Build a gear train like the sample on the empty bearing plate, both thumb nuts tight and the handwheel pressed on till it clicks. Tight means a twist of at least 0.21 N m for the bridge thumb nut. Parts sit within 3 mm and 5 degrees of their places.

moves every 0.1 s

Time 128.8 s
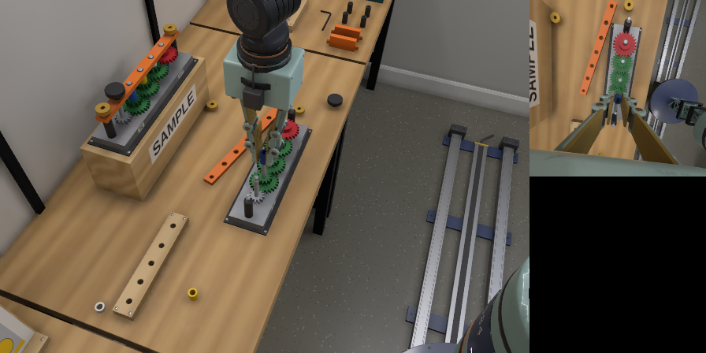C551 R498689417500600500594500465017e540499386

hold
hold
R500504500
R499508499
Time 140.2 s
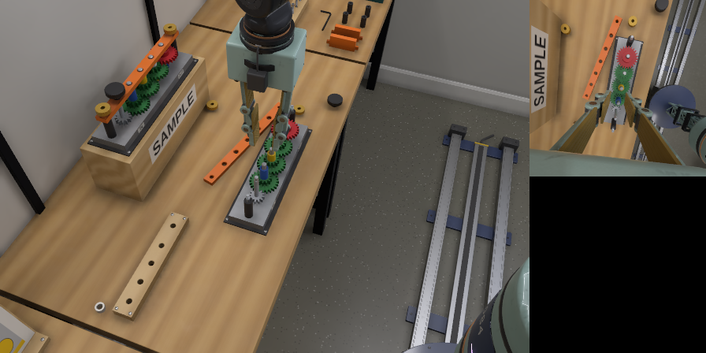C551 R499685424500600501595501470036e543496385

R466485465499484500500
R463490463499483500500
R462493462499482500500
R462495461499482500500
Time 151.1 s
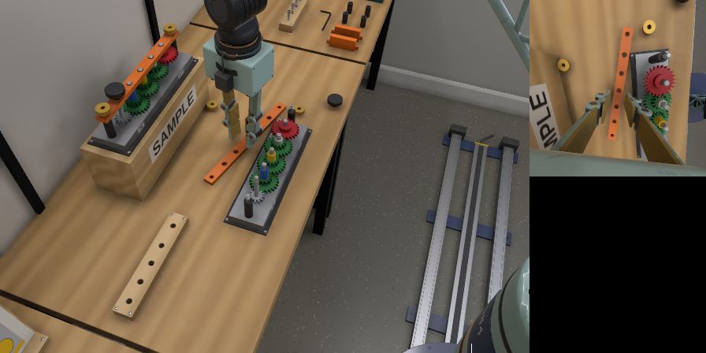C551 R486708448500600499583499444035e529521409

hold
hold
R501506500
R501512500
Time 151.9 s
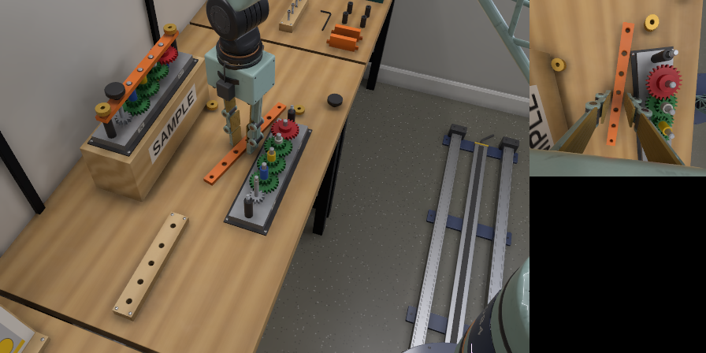C551 R486713448500600500582500443035e527524410

hold
R500500500500500500465
R500500500
hold
hold
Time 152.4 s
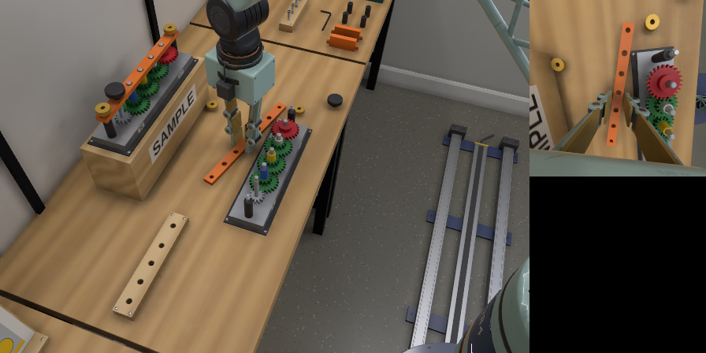C551 R486713448500600500582500443024e527525410

hold
hold
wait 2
R500491500
R501481499
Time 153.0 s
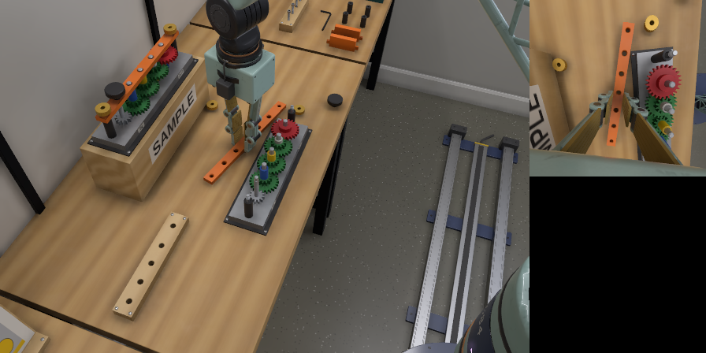C551 R486711448500600500582500443024e527524410

R504467494500499500500
R508460487500496500500
R513458478500493499500
R518461470499491499500
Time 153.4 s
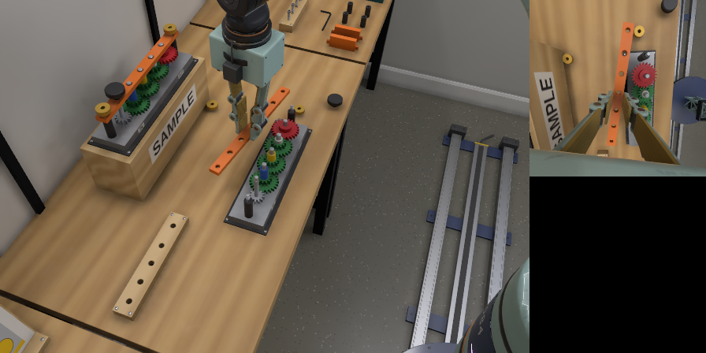C551 R490695441499600501586502450024e535511401

R521468464499490499500
R523475463499490499500
R520486468498491498500
R515495476498493498500
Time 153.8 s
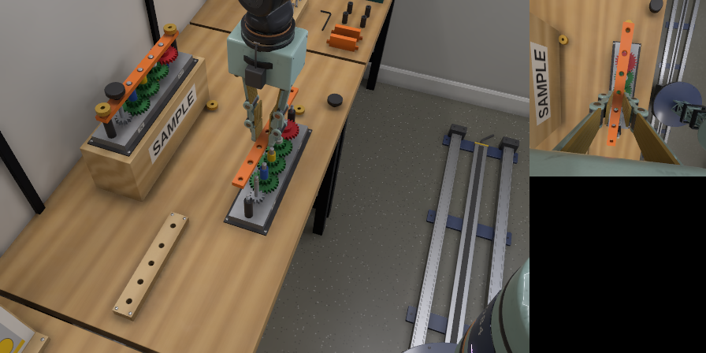C551 R499686427499600502593502462024e543498389

R508505486498495498500
R504509494
R501508499
hold
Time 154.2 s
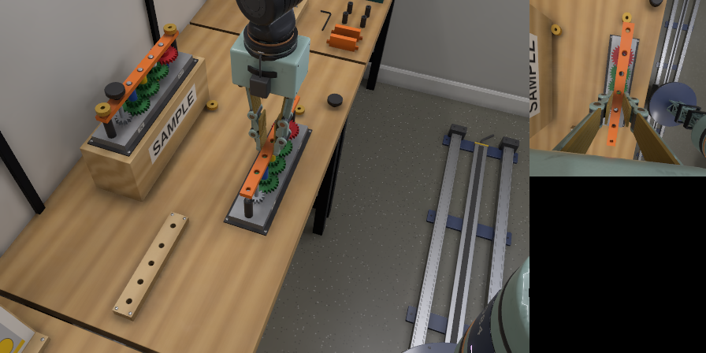C551 R501689424500600500594499465024e542499389

hold
hold
R499503500
R499507500
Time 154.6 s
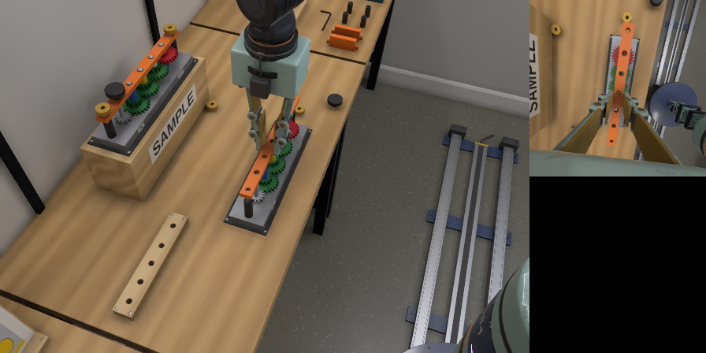C551 R501689424500600500594500465024e542499390

R499509500
R500508500
R500508500
R500508500
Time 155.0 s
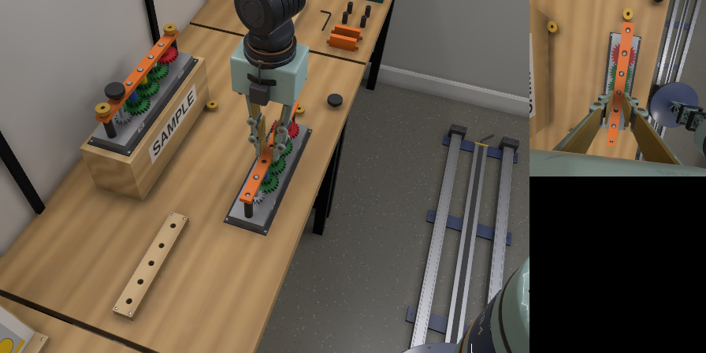C551 R501693424500600500594500465024e539502392

R500507500
R501507500
hold
hold
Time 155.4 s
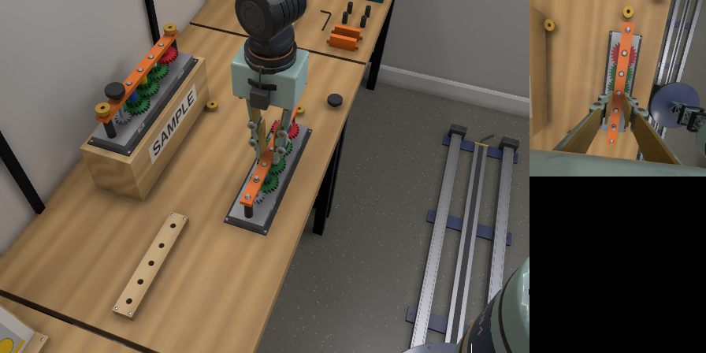C551 R501696424500600500594500465024e538504393

hold
hold
R500501500500500500515
R500501500500500500512
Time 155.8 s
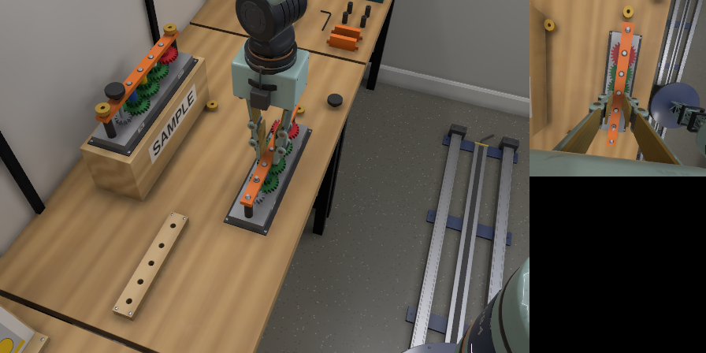C551 R501696424500600500594500465029e538504393

hold
hold
hold
hold
R500491500
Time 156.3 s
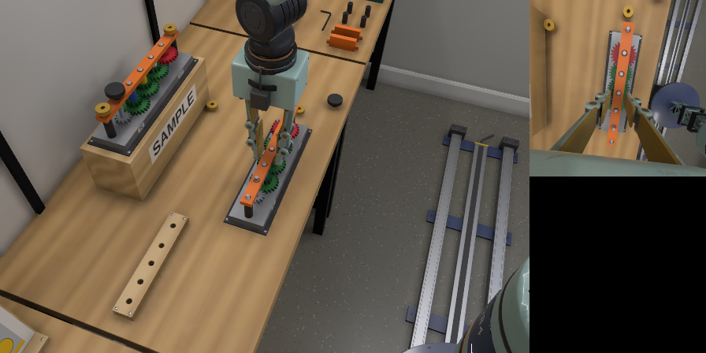C551 R501696424500600500594500465036e538504393

R500482501500499500500
R502474506500492500500
R504473513500484500510
R508478520500475500500
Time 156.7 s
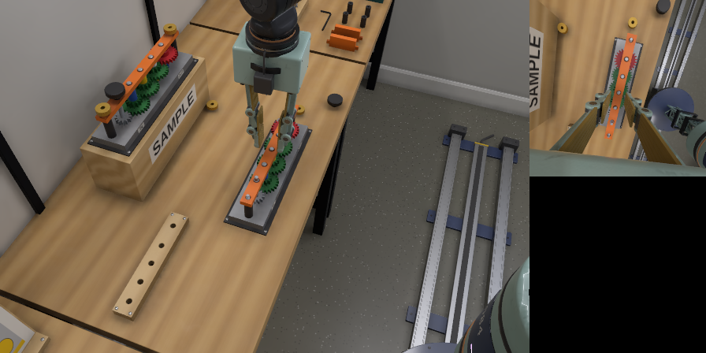C551 R501688426500600500596500473036e544498390

R509485525500468500500
R510492528499465499500
R510494528500465499500
R511496528501464499500
